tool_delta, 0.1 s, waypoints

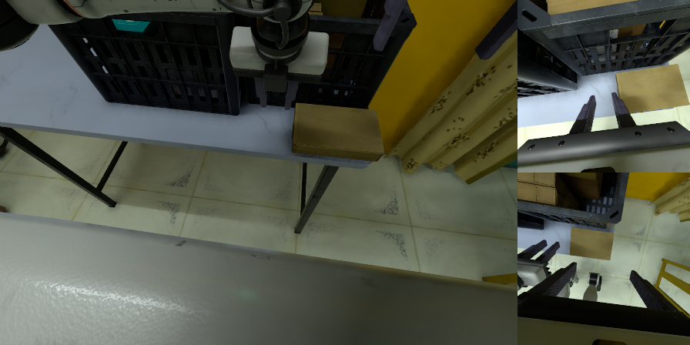R 238 177 307, 0 100 0, 99 0 -14, 128. L 35 325 358, 5 93 38, 99 0 -13, 38. Camera 432, 0 86 50, 100 0 0

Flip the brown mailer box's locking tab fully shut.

R500500500 L498496447500499499590
